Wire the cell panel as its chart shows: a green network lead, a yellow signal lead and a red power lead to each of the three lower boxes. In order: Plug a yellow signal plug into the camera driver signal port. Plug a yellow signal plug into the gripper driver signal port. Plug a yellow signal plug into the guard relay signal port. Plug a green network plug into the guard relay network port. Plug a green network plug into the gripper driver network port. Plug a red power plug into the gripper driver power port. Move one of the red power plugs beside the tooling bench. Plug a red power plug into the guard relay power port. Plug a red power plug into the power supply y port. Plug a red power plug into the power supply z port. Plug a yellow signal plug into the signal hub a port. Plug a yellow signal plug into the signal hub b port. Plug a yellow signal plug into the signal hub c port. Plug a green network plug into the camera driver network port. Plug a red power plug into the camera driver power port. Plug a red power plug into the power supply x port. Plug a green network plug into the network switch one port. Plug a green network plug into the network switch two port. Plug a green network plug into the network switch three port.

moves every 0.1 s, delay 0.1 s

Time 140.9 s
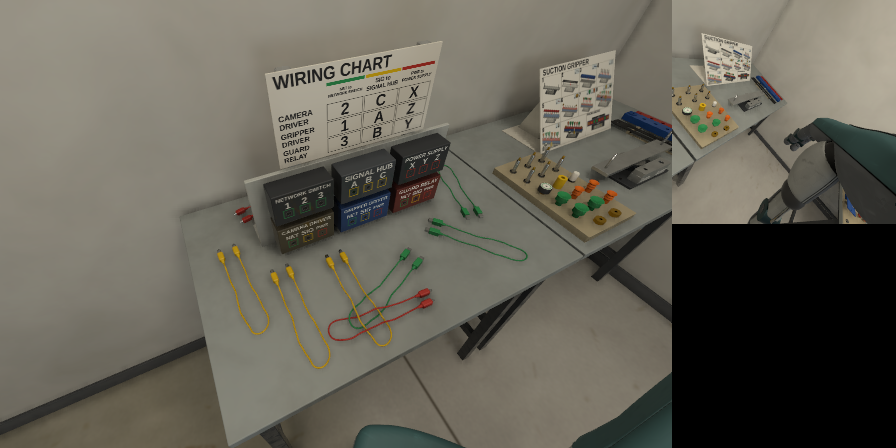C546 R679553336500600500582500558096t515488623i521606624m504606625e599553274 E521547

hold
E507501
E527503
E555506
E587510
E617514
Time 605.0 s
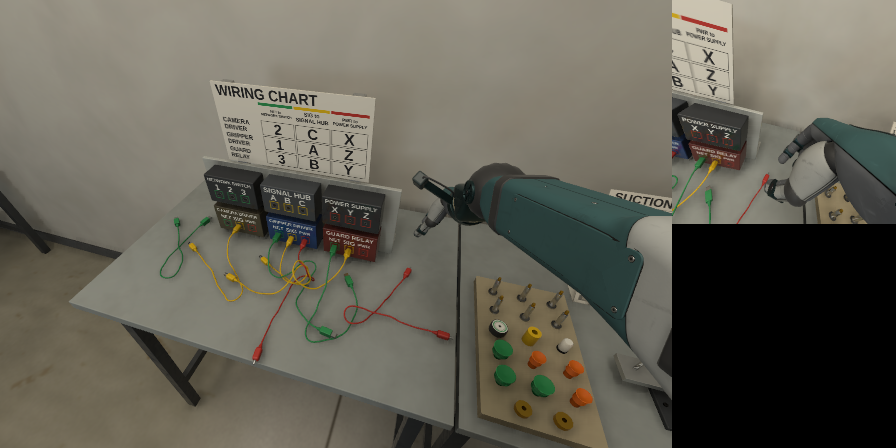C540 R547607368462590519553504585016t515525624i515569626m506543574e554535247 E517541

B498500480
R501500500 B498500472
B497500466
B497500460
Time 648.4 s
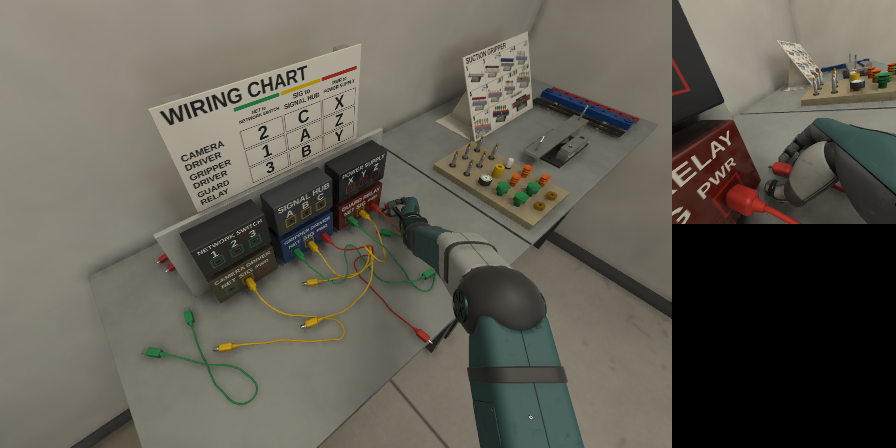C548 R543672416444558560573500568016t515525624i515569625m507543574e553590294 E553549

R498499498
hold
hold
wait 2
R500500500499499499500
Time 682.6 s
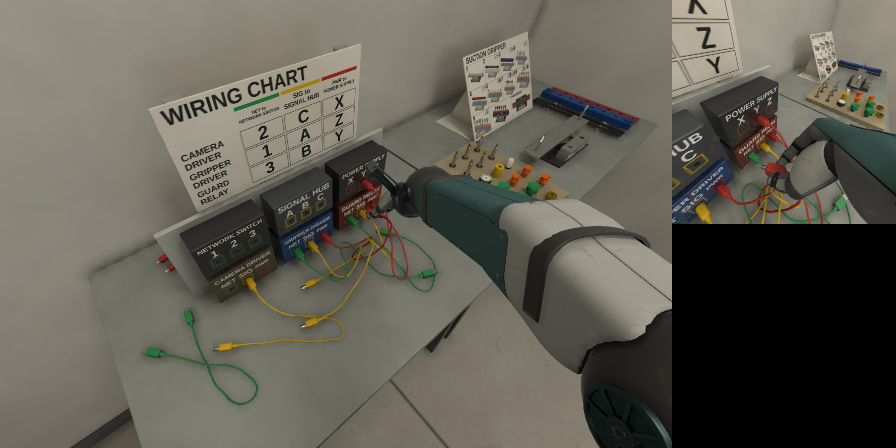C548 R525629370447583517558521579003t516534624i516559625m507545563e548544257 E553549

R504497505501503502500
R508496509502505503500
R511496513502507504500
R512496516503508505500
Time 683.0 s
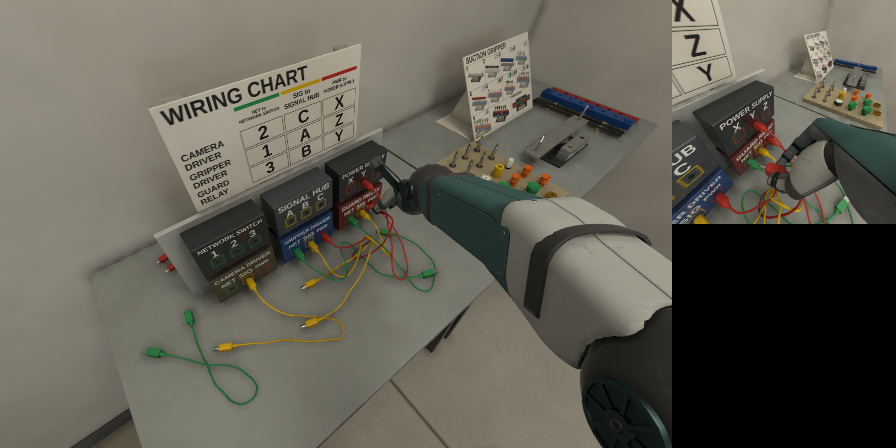C548 R527628373445581521561521576003t516534624i516559625m507545563e549545257 E553549

R514496518503509506500
R515497519503510506500
R515498520503509506500
R516499521503509506500
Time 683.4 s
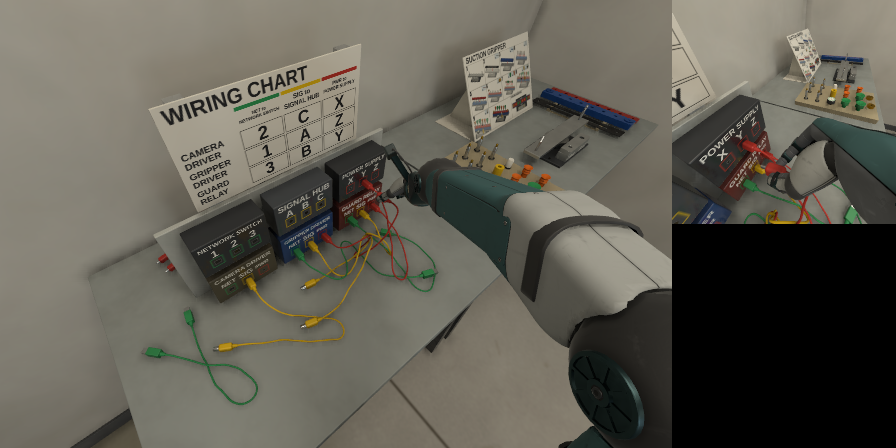C548 R532626381442575532569524568003t516534624i516559625m507545563e550547261 E553549

R517501521503509506500
R518504520503509506500t501519493i503481493
R517507520502508505500t502523491i504478491
R513510520502507504500t501517494i503483494
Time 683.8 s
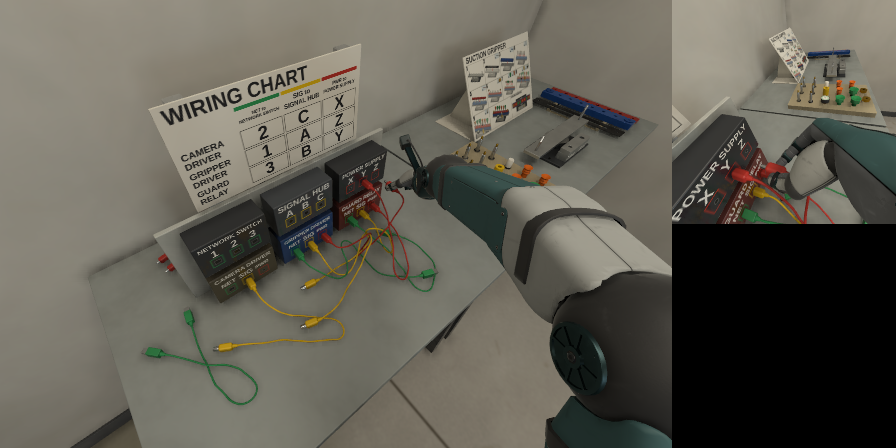C548 R538627390441569542575528560003t516534624i516559625m507545563e552551266 E553549

R507512519502504503500
R498513517501499500500t501521492i503479491
R490513516501495497500t501517494i503483493
R486510515500495497500
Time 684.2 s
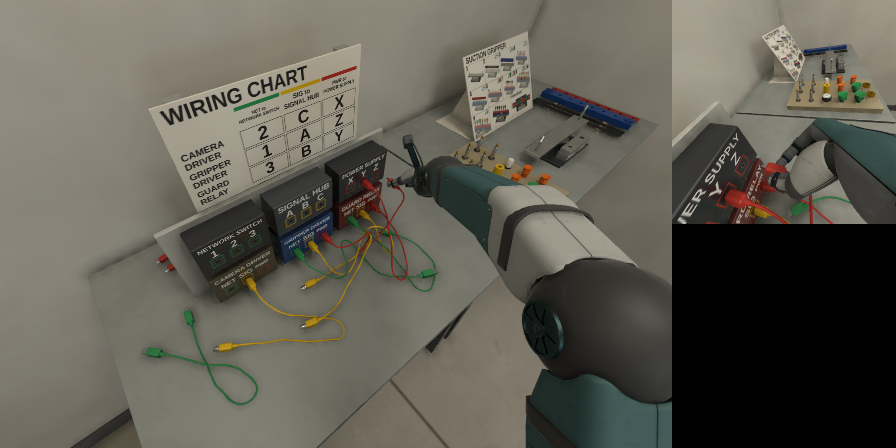C548 R539632398440567544576529559003t516534624i516559625m507545563e552557273 E553549

R487506515500497499500
R490503512
R493502509500500501500t502521492i503479491
Rt502520493i503480492
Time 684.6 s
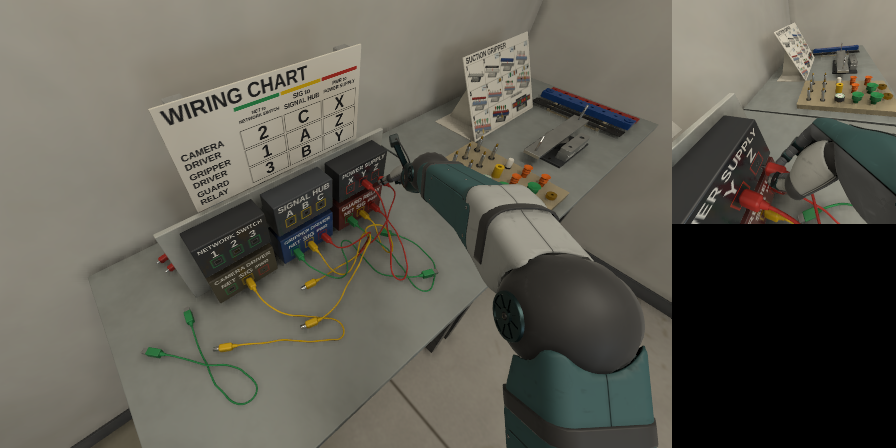C548 R534635404440568542574528562003t516534624i516559625m507545563e550563278 E553549

Rt501517494i503483494
hold
hold
R500500500
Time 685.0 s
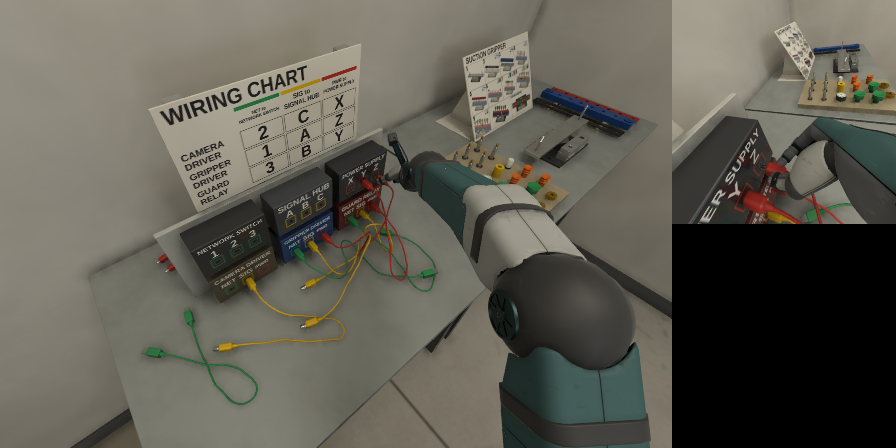C548 R534635405440568542574528561003t516534624i516559626m507545563e550564279 E553549

hold
hold
hold
hold
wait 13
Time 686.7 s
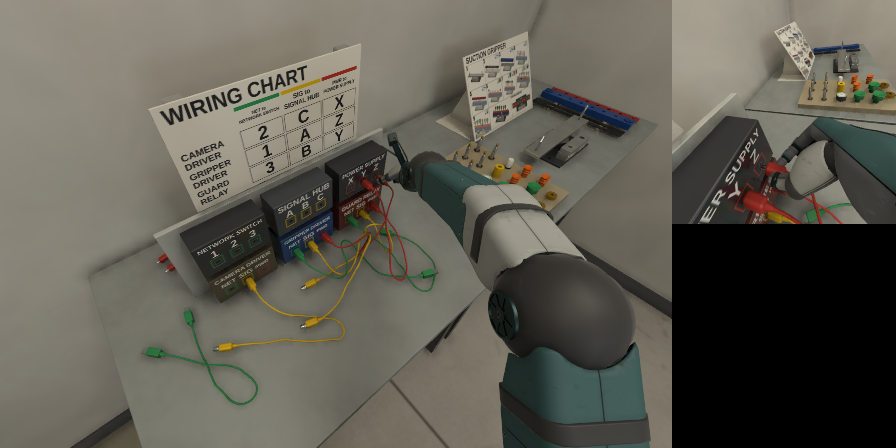C548 R534635405439568542574528561003t516534624i516559626m507545563e550564279 E553549

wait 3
R501500500499500500500
R501500500497500500500
R502500500496501500500
R501500501495501501500
R501500501495501501500
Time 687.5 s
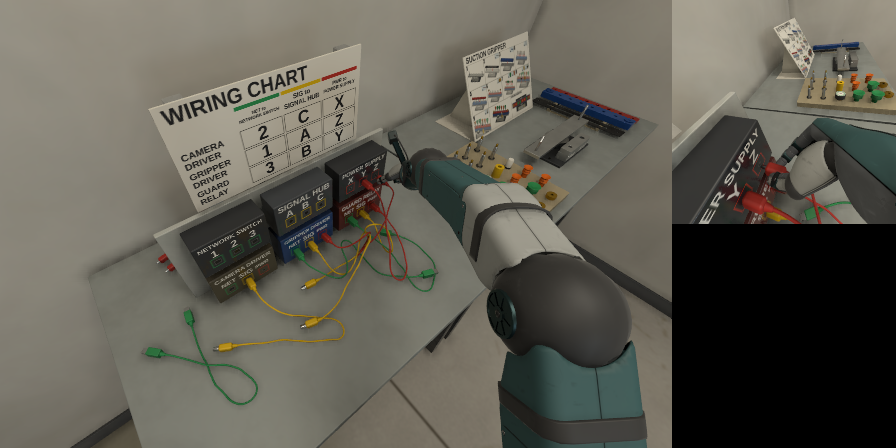C548 R534635405440569540574530560003t516534624i516559626m507545563e550564280 E553549

R500500501495501501500
R501500501496501500500
R501500501497501500500
hold
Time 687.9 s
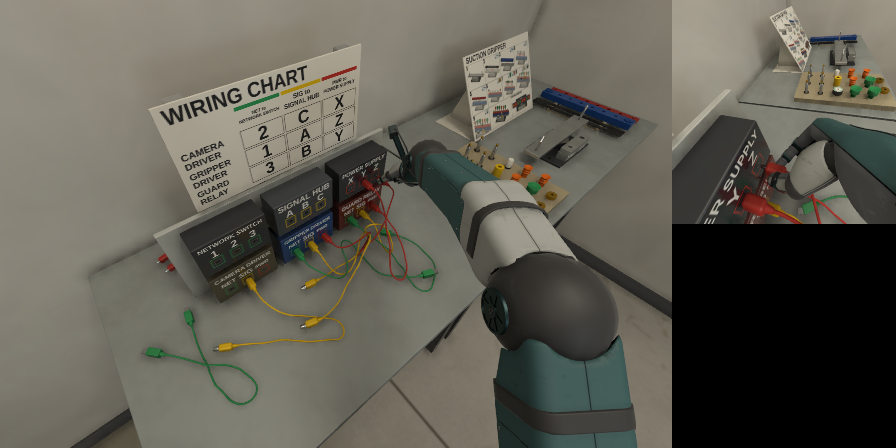C548 R534635405440571536575535556003t516534624i516559626m507545563e550567282 E553549

hold
R500499500500500500500
hold
hold
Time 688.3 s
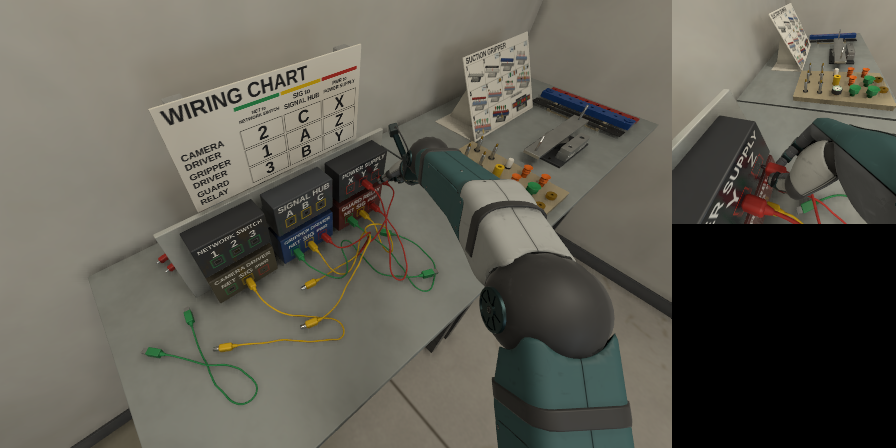C548 R535635405440572535575536556003t516534624i516559626m507545563e550567282 E553549

hold
R500500499
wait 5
R500500500
hold
R500500501
hold
R499499501
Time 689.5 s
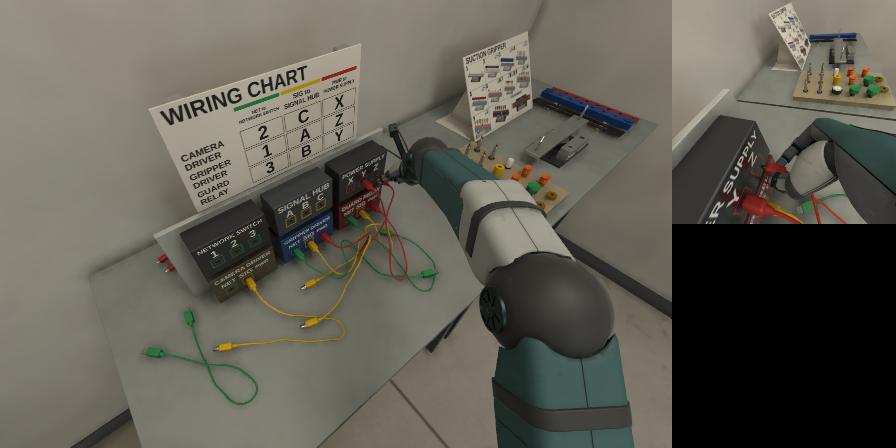C548 R535635405440572535575536556003t516534624i516559626m507545563e550567282 E553549

R499499501
hold
hold
hold
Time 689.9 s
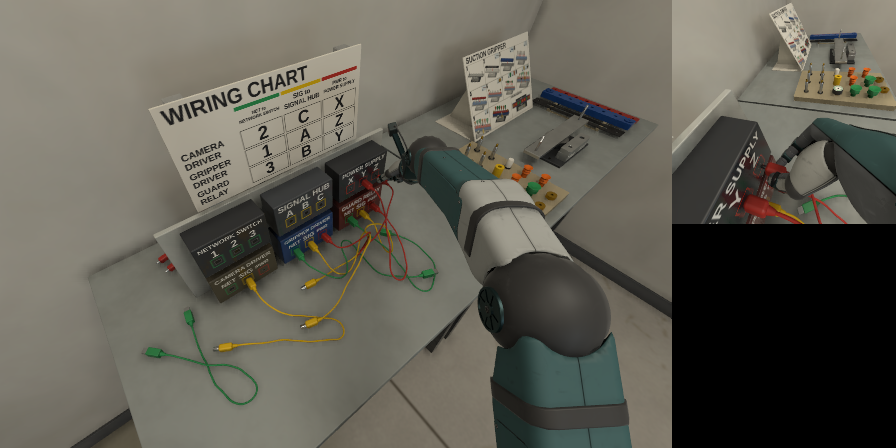C548 R534635406439572535575536556003t516534624i516559626m507545563e550568283 E553549

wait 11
R499500500
hold
R499500500
hold
hold
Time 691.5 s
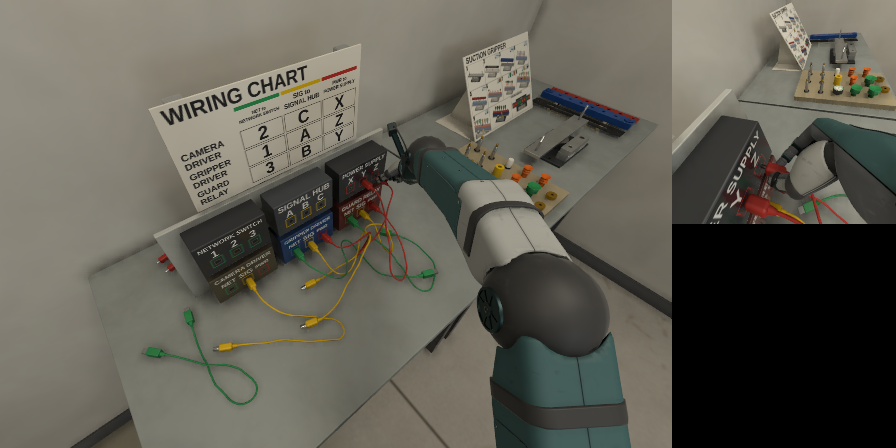C548 R534635406439571535575536556003t516534624i516559626m507545563e550568283 E553549

R499499501
Rt500516494i503482493
R499500501500500500500
R499500501
R499499501
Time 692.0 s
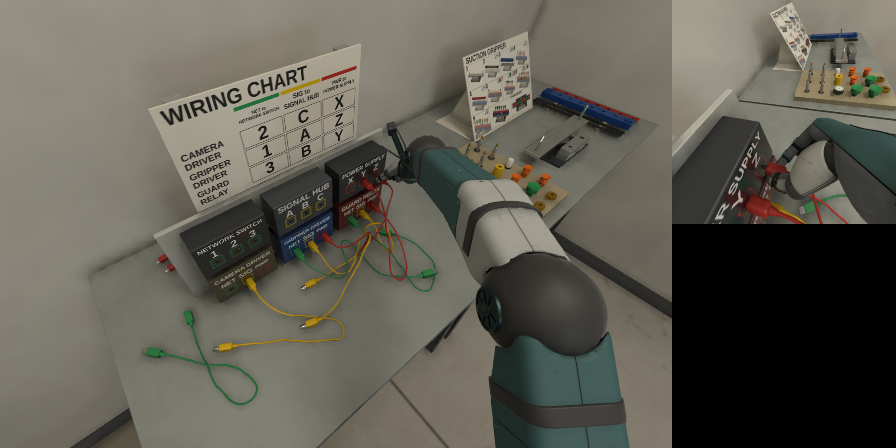C548 R534635406439571535575536556003t515534624i516559626m507545563e550568283 E553549

R499499501t501517494i503481492
R499500501t502521492i504477490
R499500501t503525490i505474488
Rt503528487i505470485
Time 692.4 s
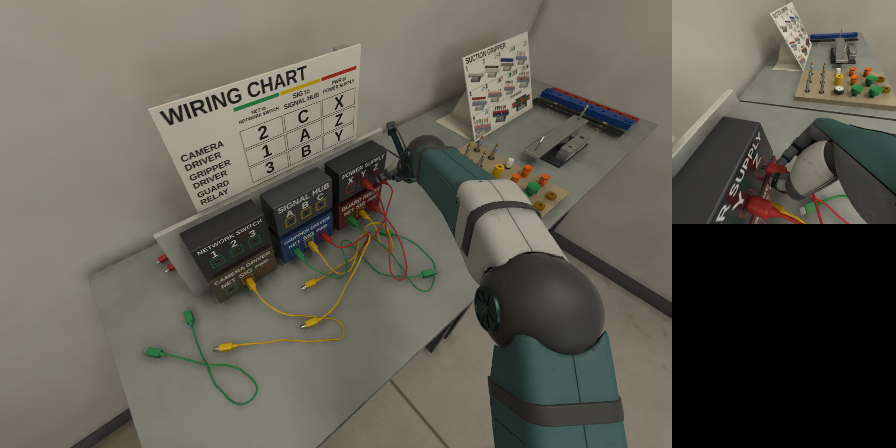C548 R533635406439571535575536556003t515534624i516559625m507545563e550569283 E553549

R499499499t504532484i504466481
hold
hold
Ri507467482
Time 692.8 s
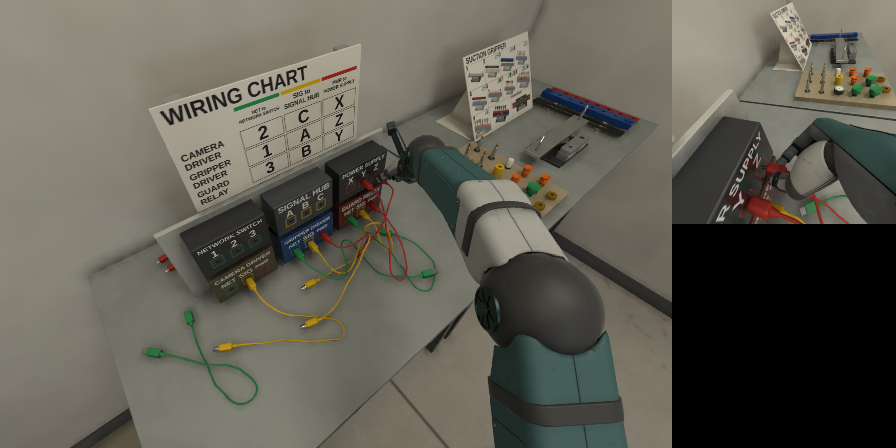C548 R534635406439571535575536556002t515535624i516559625m507545563e550569283 E553549

hold
hold
Rt504525489i506472486
Rt503518493i504479491m500501499
Rt502515495i503482493
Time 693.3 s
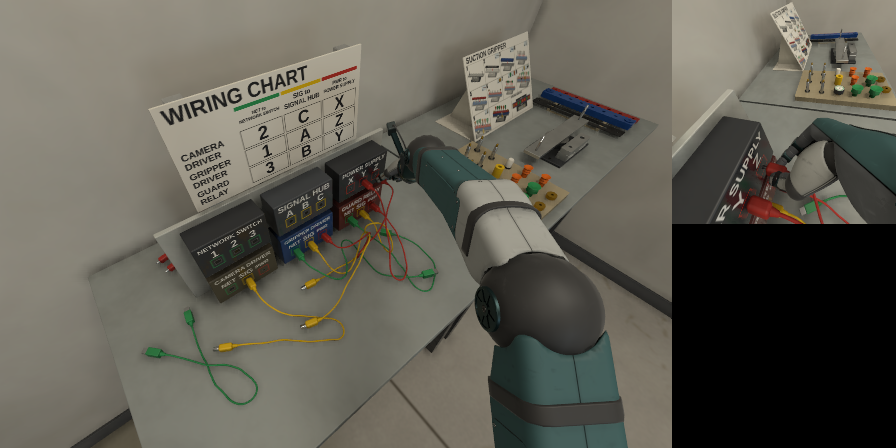C548 R534635406439571535575536556002t515535624i516559625m507545563e550569283 E553549

R499499500
hold
hold
R499500501500501501500t502517494i503483493m500499501
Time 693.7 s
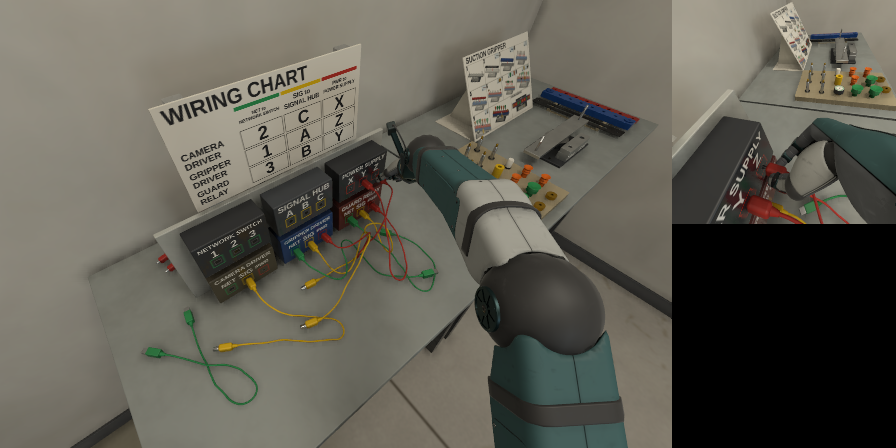C548 R533635406439571535575536556004t515534624i516559625m507546562e550569283 E553549

R499500502
R498500502500501501500t503519493i504481492
Rt503523491i504477490
R498499502500501501500t504526489i504474488
